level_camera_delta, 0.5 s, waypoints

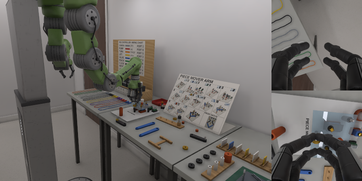R 1 390 1210, 0 100 0, 71 0 70, 0, tips 19 -7 145, 18 3 145, -18 6 146, -18 -4 145. L -561 285 1522, 0 100 0, -98 0 -21, 30, tips 18 23 147, 18 -23 147, -18 -23 146, -18 23 147. Base. Camera 480, 0 25 97, 100 -2 0

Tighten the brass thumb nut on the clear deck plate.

R497475497500390500531t499483502i500519502m500517501r500481502 L500500500500500500499t500500500i500500500m500500500r500500500 B500500500
